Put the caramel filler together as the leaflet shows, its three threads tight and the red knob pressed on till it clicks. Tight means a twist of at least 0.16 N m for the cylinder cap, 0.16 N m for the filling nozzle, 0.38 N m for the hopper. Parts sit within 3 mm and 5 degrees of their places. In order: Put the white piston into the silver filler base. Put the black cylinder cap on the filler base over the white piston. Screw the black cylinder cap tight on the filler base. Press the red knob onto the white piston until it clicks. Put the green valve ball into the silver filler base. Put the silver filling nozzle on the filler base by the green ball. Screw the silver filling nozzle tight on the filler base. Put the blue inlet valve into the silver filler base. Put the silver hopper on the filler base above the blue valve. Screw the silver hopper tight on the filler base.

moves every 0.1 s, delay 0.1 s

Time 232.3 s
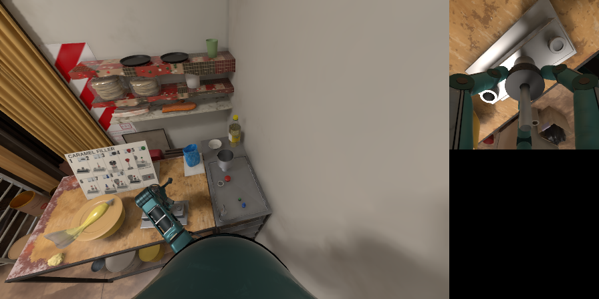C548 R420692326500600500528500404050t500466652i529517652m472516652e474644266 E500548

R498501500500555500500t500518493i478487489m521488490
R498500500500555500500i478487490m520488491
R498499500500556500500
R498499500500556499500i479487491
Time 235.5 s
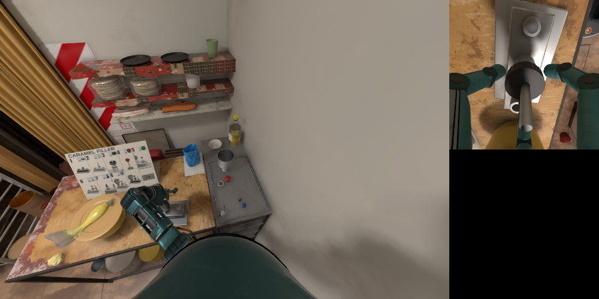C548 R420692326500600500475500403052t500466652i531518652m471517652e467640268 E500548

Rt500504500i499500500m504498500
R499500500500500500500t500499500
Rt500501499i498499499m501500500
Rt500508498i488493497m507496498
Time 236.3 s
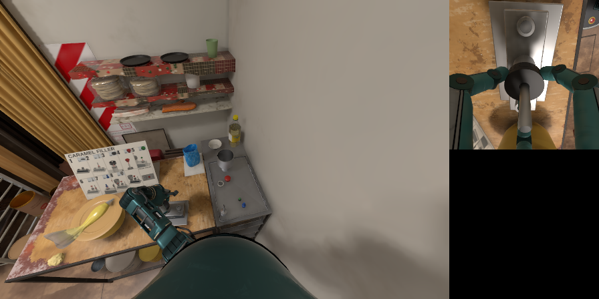C548 R420692326499600500447500415046t500468652i528516652m474515652e464638270 E500548

R500500499500539499500
R500500499500539500500
R500500499499530500500
R500500499499514500500
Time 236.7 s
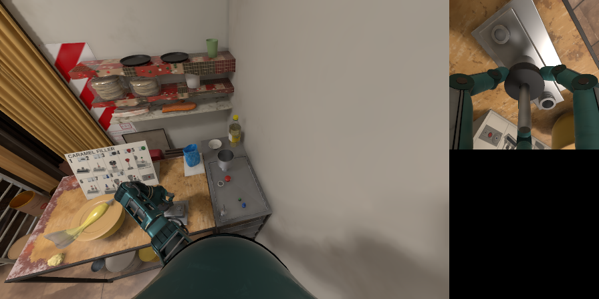C548 R420692326500600500411500455046t500468652i528516652m474515652e456631277 E500548

hold
hold
R500500498500499500500t500514495i482489492m516491493
R500500498500495500500t500505499i494496498m506497498
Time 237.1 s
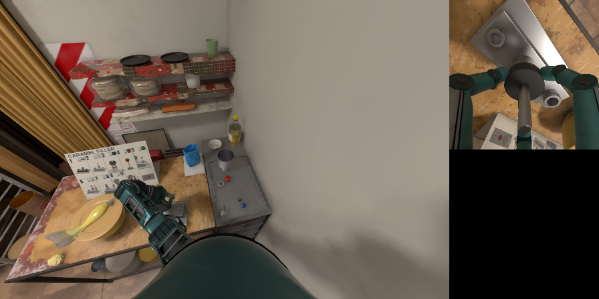C548 R421692326500600500410500457046t500468652i528516652m474515652e456631277 E500548

R499500498500476500500t500499500i501500500m499500500
R499500498500456500500t500499500
R500500498500446500500t500499500i501501500m499501500
R501500499500444500500t500499500i502501500m498501500
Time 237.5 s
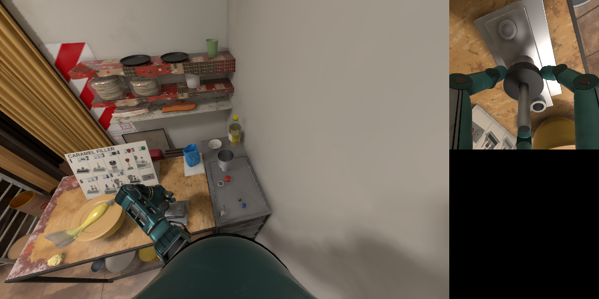C548 R420692326500600500445500417051t500465652i529517652m472516652e463637271 E500548

R501500500500444501500t500496500i504503500m495503500
R500500501500445501500t500496499m494504500
R500500501501445501500t500496499
R501499501501449501500t500503500i497498500m502499500
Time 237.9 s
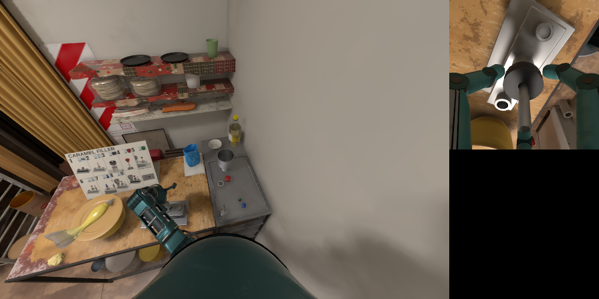C548 R420692325501600499525499403061t500460652i533519652m466519652e474643266 E500548

R501499501501468501500t500510500i493496500m508495500
R500499502501492501500t500511500i495497500m509495500
R500500501500520500500t500504500i496498500m504498500
R500501500500543500500t500502499i496497499m503498499
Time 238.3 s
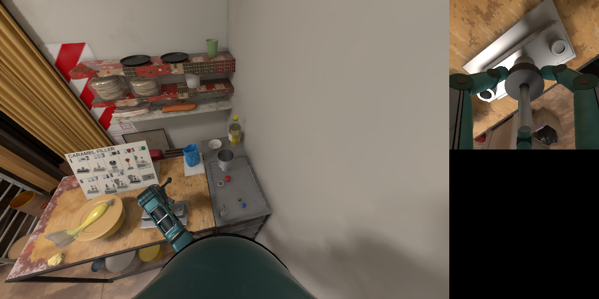C548 R420692326500600500539500408049t500467653i529517653m472516653e475644265 E500548

R500501500500553500500t500509497i486492495m512493495
R500501500500555500500t500517494i479488491m520488491
R500500500500555500500t500519493i476486489m523487489
R500500500500555499500i477487489m522487490
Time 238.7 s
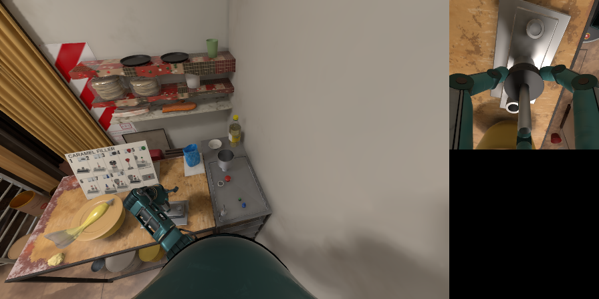C548 R421692326499600500460500408046t500468652i527516652m473516652e466639269 E500548

R499500500500556499500
R500500500500552500500
R501499500500533500500
hold
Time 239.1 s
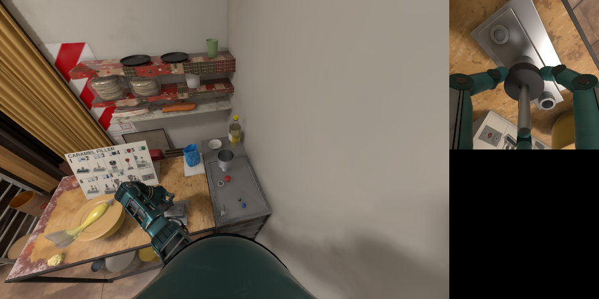C548 R421692326500600501412500453046t500468652i528516652m474515652e457632276 E500548

hold
R501499500500502500500
hold
Rt500514495i483490493m516491493
Rt500505498i494496498m506497498
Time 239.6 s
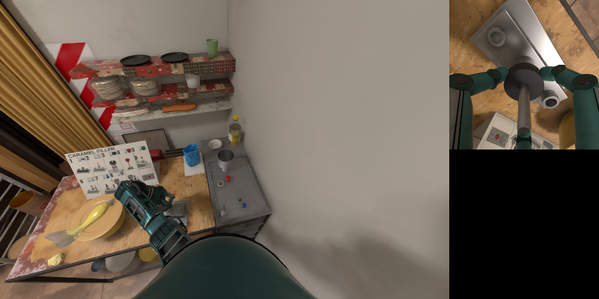C548 R421692326500600500411500454046t500468652i528516652m474515652e457631277 E500548

Rt500499500i501500500m499500500
Rt500499500
Rt500498500i501501500m499500500
Rt500498500i502501500m499501500
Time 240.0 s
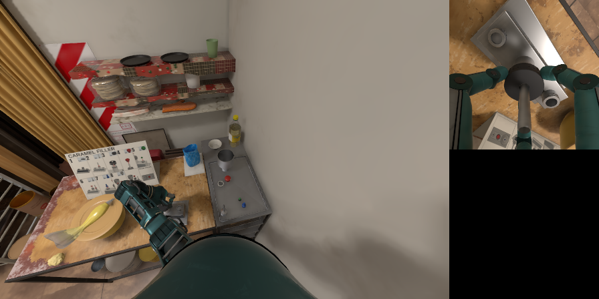C548 R421692326500600501410500455051t500466652i529517652m471517652e457631277 E500548

Rt500495500i504502500m495503500
Ri504502500m494503500
Rm496502500
hold
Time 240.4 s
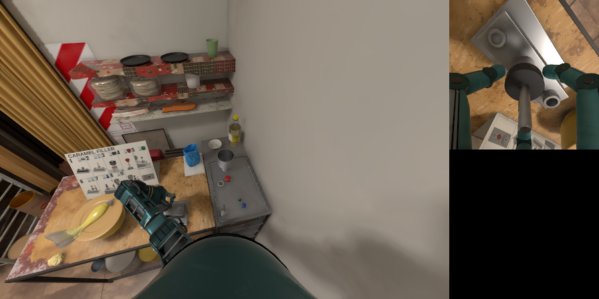C548 R421692326500600500410500456061t500461652i533519652m466519652e457631277 E500548

R499500499500497500500
R499500499499479500500
R500497500500463500500
R501490499500472500500
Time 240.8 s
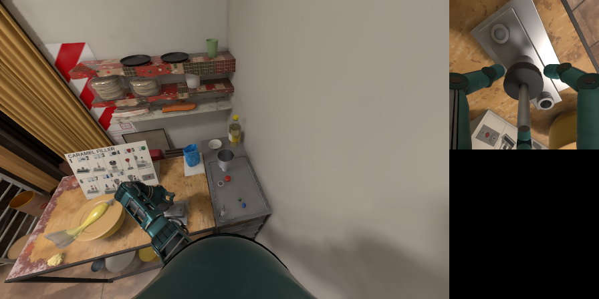C548 R420691326500600500427500432061t500461652i534519652m466519652e460635273 E500548

R501483498
R501482500
R500484501
R500491501
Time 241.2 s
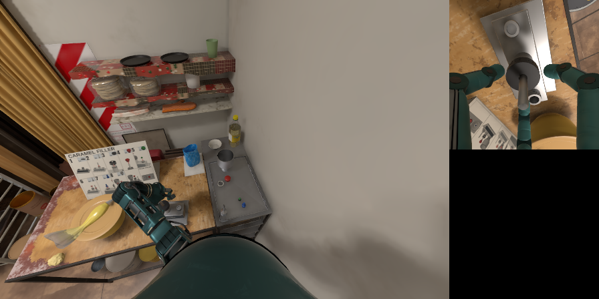C548 R421684326500600500433500426061t500461652i534519652m466519652e461635273 E500548

R500497500
hold
hold
R501486502
